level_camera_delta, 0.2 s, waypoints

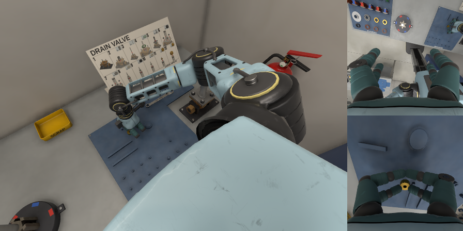R -178 641 327, 0 100 0, 77 0 -64, 0, tips 19 -6 109, 19 7 108, -19 13 109, -19 -14 109. L -416 88 -50, 0 100 0, 61 0 79, 100, tips 19 58 131, 19 -58 131, -19 -58 131, -19 58 131. Base. Head -52 58. Camera 668, 0 85 53, 100 0 0

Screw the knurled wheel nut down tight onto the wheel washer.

R500462503499500499501t500501499i500498499m500498498r500503498 L500500500500500500499t500500500i500500500m500500500r500500500 B500500500 E503499
